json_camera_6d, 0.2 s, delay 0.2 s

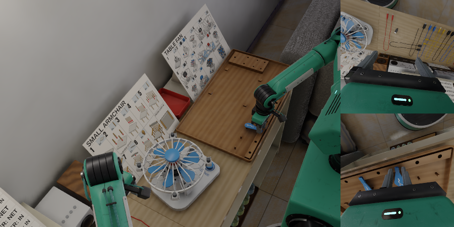R 396 64 1563, 10 64 76, -61 65 -46, 25. L -130 260 970, 11 64 76, -47 71 -52, 110. Base. Camera 1322, -10 -64 -76
{"right": {"position": [0.396, 0.064, 1.563], "rotation": [0.787, 0.416, -0.456, -0.608, 0.648, -0.458], "gripper": 0.025}, "left": {"position": [-0.130, 0.260, 0.970], "rotation": [0.875, 0.306, -0.376, -0.473, 0.707, -0.525], "gripper": 0.110}, "base": [0.000, 0.000, 0.000]}

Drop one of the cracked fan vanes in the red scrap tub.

{"right": {"position": [0.396, 0.071, 1.570], "rotation": [0.787, 0.417, -0.455, -0.608, 0.648, -0.458], "gripper": 0.025}, "left": {"position": [-0.130, 0.260, 0.970], "rotation": [0.875, 0.307, -0.376, -0.473, 0.708, -0.525], "gripper": 0.110}, "base": [0.000, 0.000, 0.000]}
